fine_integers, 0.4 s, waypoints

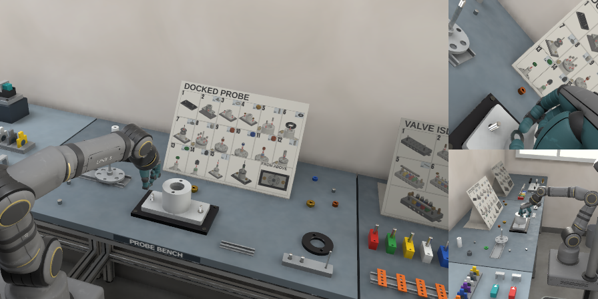R 366 -139 949, 0 -2 -100, 100 -3 0, 4, tips 14 26 91, 15 49 92, 6 37 55. Base. Camera -497 -519 1592, 86 19 -48, 26 -96 9
36593,-13873,94858,22429,21854,-200,448,1435,2610,9091,1541,4891,9189,554,3746,5454,0,0,0

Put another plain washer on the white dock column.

39840,-13110,90729,22233,22118,-55,0,1454,3026,8918,1612,4454,8983,552,3747,5445,-4,-4,-1
